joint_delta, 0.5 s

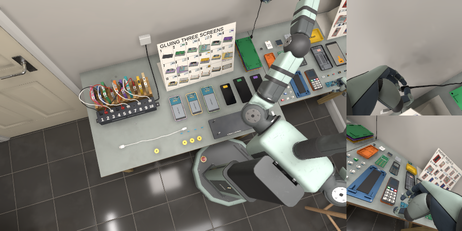R joints 121 1 22 77 -9 -20 -28, 597 -1 118, -12 12 -98, 74 67 -1, 11, tips 12 23 104, 13 56 105, 5 36 62, -8 34 55. L joints 132 12 -30 46 50 -63 -1, 506 561 356, -21 3 -98, -17 -98 0, 2, tips 14 -28 90, 15 -48 91, 5 -36 57, -8 -35 50. Torso joints 697. Base. Camera -374 275 1253, 20 18 -96, 72 -69 2

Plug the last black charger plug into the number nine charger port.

R500500500500500500500499t500500500i500500500m500500501r500499500 L483493444444481430501498t501498499i500502499m500500500r500500500 B500500500
